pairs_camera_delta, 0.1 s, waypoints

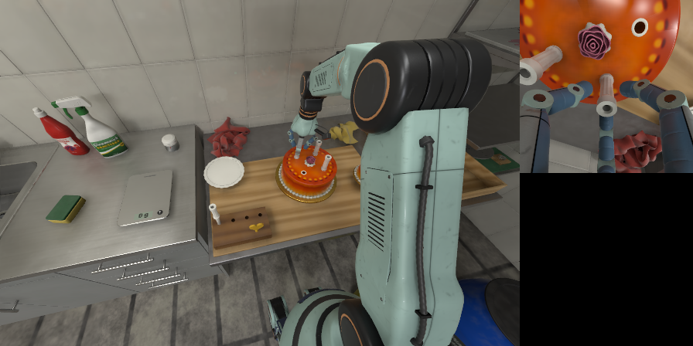R 156 -102 741, -1 61 79, -98 16 -14, 37, tips 0 -27 147, 23 13 147, -23 13 147. Base. Camera 686, 0 -62 -79

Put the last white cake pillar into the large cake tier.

position x=-29 y=-5 z=-50 grip=+1 thumb thumb_x=+0 thumb_y=+0 thumb_z=+0 index index_x=+0 index_y=+0 index_z=-1 middle middle_x=-1 middle_y=+1 middle_z=-1 | base forward=+0 left=+0 turn_left=+0.0
